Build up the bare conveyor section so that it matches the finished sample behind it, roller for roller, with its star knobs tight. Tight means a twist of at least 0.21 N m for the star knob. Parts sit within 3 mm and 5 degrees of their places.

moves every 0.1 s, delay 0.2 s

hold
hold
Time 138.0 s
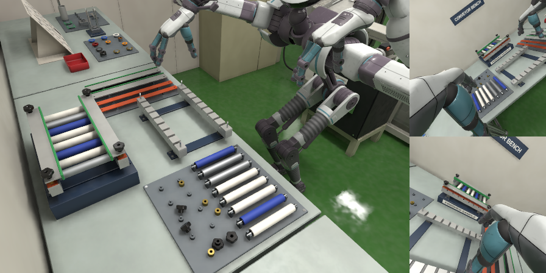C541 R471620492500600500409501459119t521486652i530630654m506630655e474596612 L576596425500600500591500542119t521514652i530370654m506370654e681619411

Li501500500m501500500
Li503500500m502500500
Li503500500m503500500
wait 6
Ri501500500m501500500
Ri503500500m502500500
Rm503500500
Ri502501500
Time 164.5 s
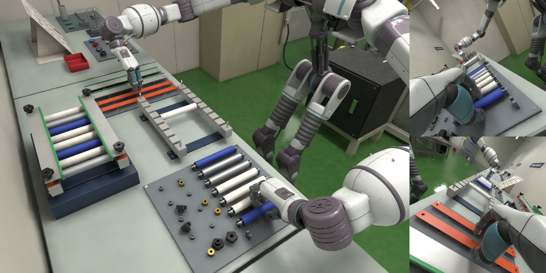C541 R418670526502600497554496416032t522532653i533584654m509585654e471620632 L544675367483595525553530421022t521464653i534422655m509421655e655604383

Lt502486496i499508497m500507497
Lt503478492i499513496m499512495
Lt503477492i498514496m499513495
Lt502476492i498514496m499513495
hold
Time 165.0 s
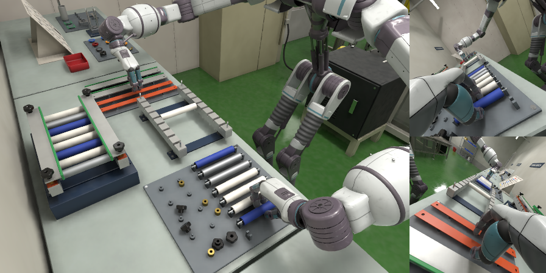C541 R418670526502600497554496416032t522532653i533584654m509585654e471620632 L544675367483595525553530421018t521461653i534422655m509422654e655604383

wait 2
L500493500
L500486500
L500475500e504488498
L500467501
L496458505
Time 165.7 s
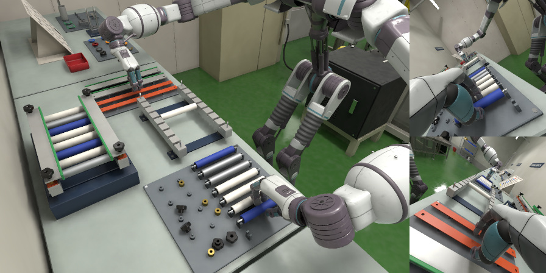C541 R418670526502600497554496416032t522532653i533584654m509585654e471620632 L544671367483595525553530421018t521461653i534423655m509423654e655604383

L492457512499500499500
L483467526498500498500
L476482539496500497500e495496498
L471494547496500497500e489499497
L470497547496500497500e485501497
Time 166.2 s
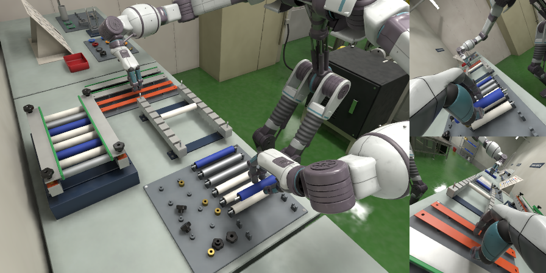C541 R418670526502600497554496416032t522532653i533584654m509585654e471620632 L539653374485596522554527420018t521461653i534423655m509423654e658597382

L470499548496500498500
L470499548496500498500
L470499548496500498500
L470499548495500498500e471506498
L470499548495500498500e469504498
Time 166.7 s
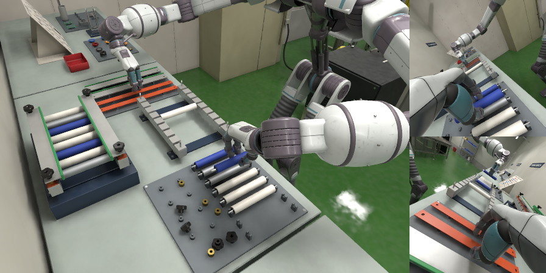C541 R418670526502600497554497416032t522532653i533584654m509585654e471620632 L523652398491598515555517418018t521461653i534423655m509423654e649599381

L470499548496500498500e465505499
L471499548496500497500e462506500
L470499547495500498500e459505501
L470499547495500498500e457505503
L470499548496500498500e455505505
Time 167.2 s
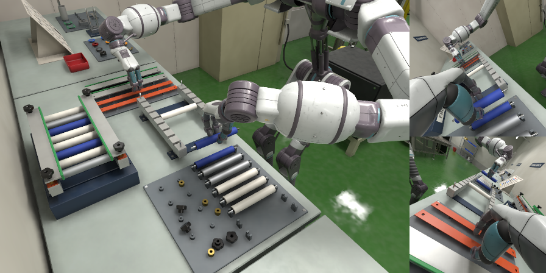C541 R418670526502600497554497416032t522532653i533584654m509585654e471620632 L507652423497600507556507417018t521461653i534423655m509423654e632602380

L470498548496500498500e452503507
L471500548495500497500e451503509
L471499547495500498500e449502512
L471499547495500498500e448501514
L470499548496500498500e447499517
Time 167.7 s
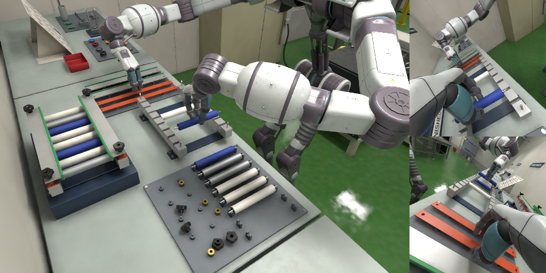C541 R418670526502600497554497416032t522532653i533584654m509585654e471620632 L491652446502600498556498417018t521461653i534423655m509423654e607604382

L470500548496500498500
L470498547495500498500
L472501547495500497500
L473502543496500498500e453496525
L478507537497500499500
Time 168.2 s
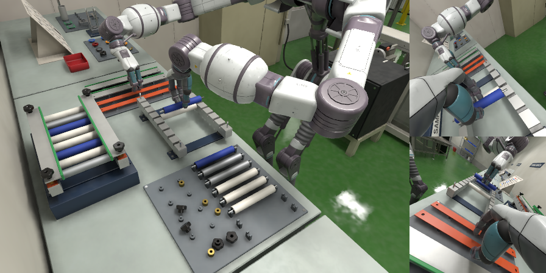C541 R418670526502600498554497416032t522532653i533584654m509585654e471620632 L476652470508599490555488418018t521461653i534423655m509423654e579604391

L485514525498500500500
L492519514499500500500
L497518505
L499513501
hold
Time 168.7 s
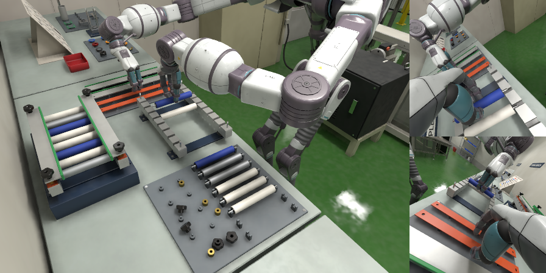C541 R418670526502600497554496416032t522532653i533584654m509585654e471620632 L467659484511598486555483418018t521461653i534423655m509423654e562605402

hold
L500500500
hold
L500500500
hold
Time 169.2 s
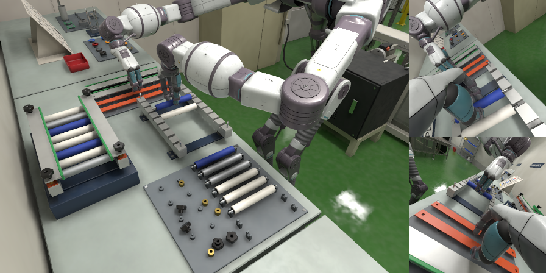C541 R418670526502600497554496416032t522532653i533584654m509585654e471620632 L466661484510599486555483418018t521461653i534423655m509423654e562607402

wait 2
L500503501
L499507502500499500500
L499510501
L500509500
L500508500
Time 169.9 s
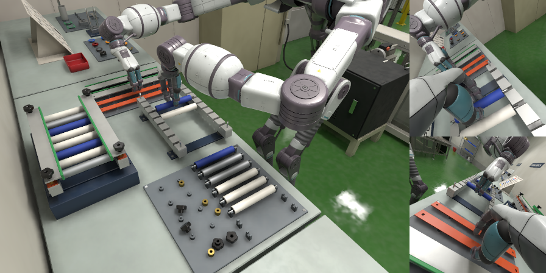C541 R418670526502600497554497416032t522532653i533584654m509585654e471620632 L466663485510599487556483419018t521461653i534423655m509423654e562608403

L500507500t502481494i499510497m499509497
L500505500t501494498i500503499m500503499
Lt500501500i500499500m500500499
Lm500499500
Li500499500m500499500
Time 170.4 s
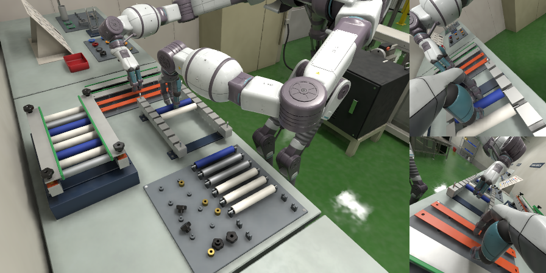C541 R418670526502600497554496416032t522532653i533584654m509585654e471620632 L466667485510599486556483419019t521462653i534423655m509422655e562610403

Lt500500499i500499500m500499500
Lt500501500i500498500m500498500
Lt500502500
hold
Lt500501500
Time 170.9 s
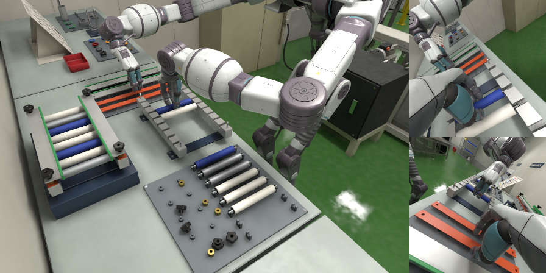C541 R418670526502600497554496416032t522532653i533584654m509585654e471620632 L466667485510599486556483419024t521464653i534420655m509420655e562610403

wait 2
L500484501e497488499
L501470499
L509468485501500501500i500499500
L521482469503500501500
L527491456505500503500
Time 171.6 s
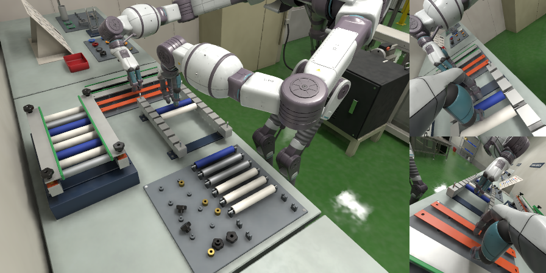C541 R418670526502600497554496416032t522532653i533584654m509585654e471620632 L466660485510599486556483419025t521465653i534420655m509419655e562606403

L530497452505500503500e552501470
L530500451505500503500e554501473
L530500452505500502500i499500500e554501477
L530500453505500502500e555501481
L530501452505500502500e553501484
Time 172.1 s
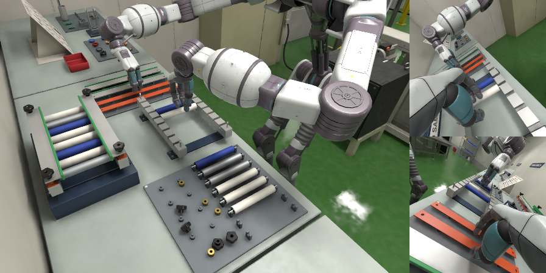C541 R419670526502600497554497416032t522532653i533584654m509585654e471620632 L479655465504600493556492418026t521465653i534419655m509419655e584605389

L530501452505500502500e553499486
L530501452505500502500e551498489
L530500452505500503500e550496491
L530501452505500503500e548497494
L530501452505500502500e545496496
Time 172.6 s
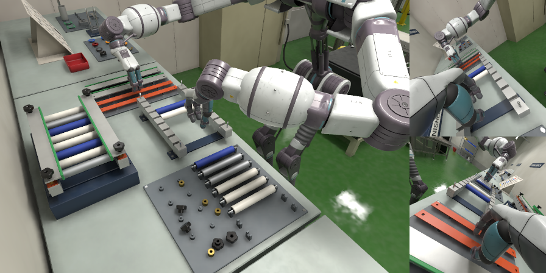C541 R418670526502600497554496416032t522532653i533584654m509585654e471620632 L495655441499600502556502417026t521465653i533419655m509419655e613605382

L529500452505501502500e542492497
L529501452505501503500
L530502452505500503500
L530501452505500502500
L530501452505500502500
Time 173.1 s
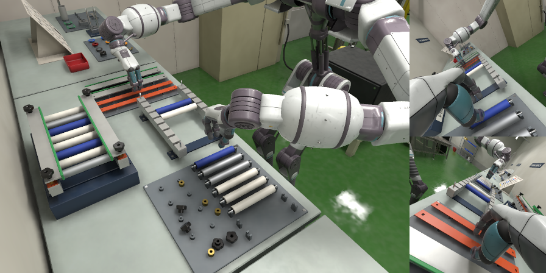C541 R418670526502600497554496416032t522532653i533584654m509585654e471620632 L511655417493599510555513418026t521465653i533419655m509419655e636603380

L529501453505500502500e526492502
L530501452505500502500e523491502
L529501452505500503500e520493502
L529504454504500503500e516496502
L524513461503500502500e509501502
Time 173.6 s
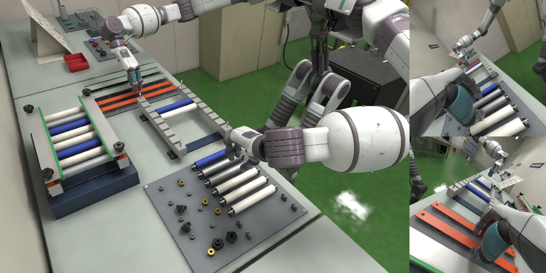C541 R418670526502600497554496416032t522532653i533584654m509585654e471620632 L527655392487597519554523419026t521465653i533419655m509419655e652599381

L518521470503500501500e503505502
L510529484e498508501
L504528493
L501521499
L500513500
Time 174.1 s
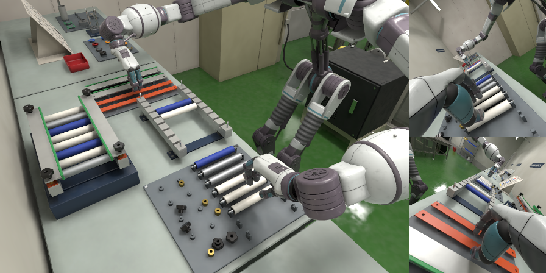C541 R419670526502600497554497416032t522532653i533584654m509585654e471620632 L539662375483595525553531421026t521465653i533419655m509419655e656600382

hold
L500503500
L500501500500500500500
hold
hold
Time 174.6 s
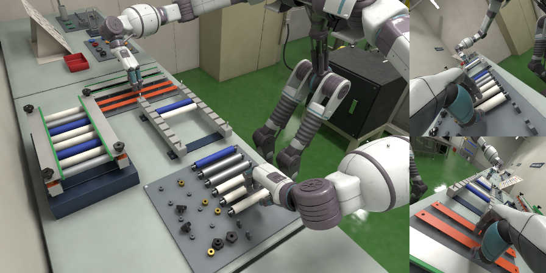C541 R418670526502600497554496416032t522532653i533584654m509585654e471620632 L539669374483595525554530421026t521465653i533419655m509419655e655602383

hold
L498507502
L497514504
L497516504
L498512503
L499506502
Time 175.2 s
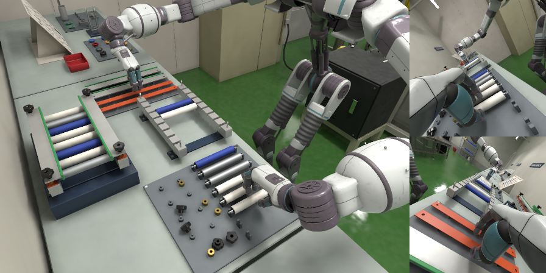C541 R418670526502600497554496416032t522532653i533584654m509585654e471620632 L538672375483595525553530421026t521465653i533419655m509419655e655604383

hold
hold
Lt501498501i500505500m500504500
Lt501496501i500506500m500505500
Lt501495500i500506500m500505500
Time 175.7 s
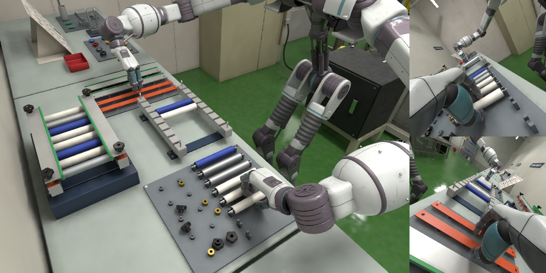C541 R418670526502600497554496416032t522532653i533584654m509585654e471620632 L538675376483595525554530421026t521465653i533419655m509419655e654605383

Li500503499m500502499
Lt501486496i499507497m500506497
Lt502477492i498511496m499510495
Lt503474491i498513496m499512495
Lt503474491i498514496m499513495
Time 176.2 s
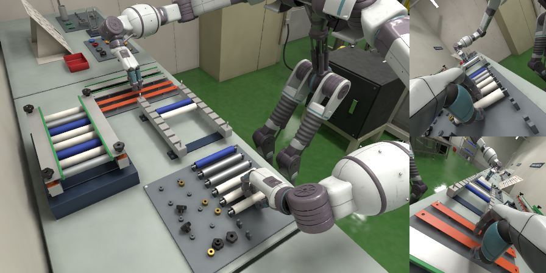C541 R418670526502600497554496416032t522532653i533584654m509585654e471620632 L538675376483595525554530421019t521463653i534423655m509423654e654605383

hold
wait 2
L500493500
L500485500
L500475499
L500468500e504487498
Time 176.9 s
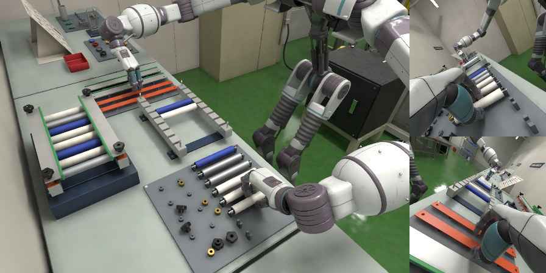C541 R418670526502600497554497416032t522532653i533584654m509585654e471620632 L538674376483595525554530421018t521462653i533424655m509423655e654605383

L497458505e504484497
L492455513e502486497
L483468527e497494498
L475483539e490500498
L471495547
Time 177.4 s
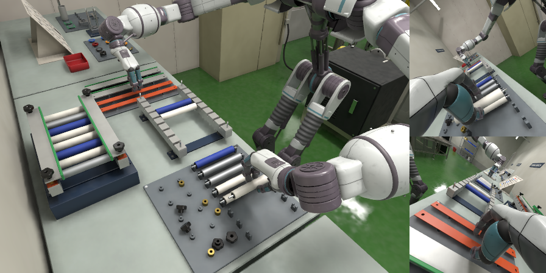C541 R418670526502600497554497416032t522532653i533584654m509585654e471620632 L536656378483595525553530421018t521462653i533424655m509423655e656599382

L470498547
L470500548
L471500547501500501500e479509499
L471500548e477508499
L470499547e474509500
